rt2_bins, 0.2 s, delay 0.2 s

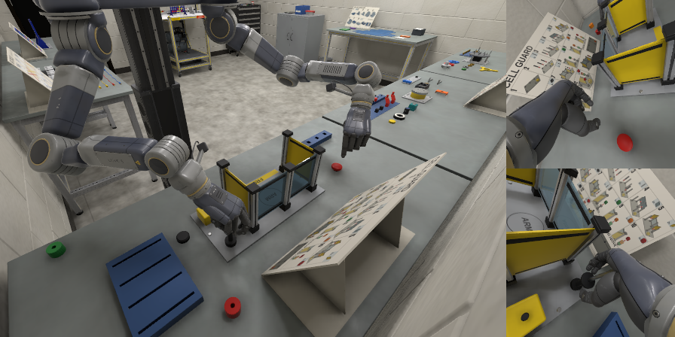R 549 -114 82, -1 -1 -100, 80 60 -1, 43, tips 15 18 124, 23 76 126, 7 76 126, -10 39 64, -22 39 58. L 576 333 134, 0 0 -100, -50 86 0, 17, tips 15 -25 124, 15 -69 125, 6 -44 74, -10 -40 66, -21 -39 60. Base. Camera 875 -306 568, -60 50 -63, 64 77 0

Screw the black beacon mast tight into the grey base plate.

0 128 128 128 128 127 204 141 128 128 128 128 128 128 128 128 128 128 128 128 128 128 128 128 128 128 128 128 128 212 128 128 128 128 128 128 128 128 128 128 128 128 128 128 128 128 128 128
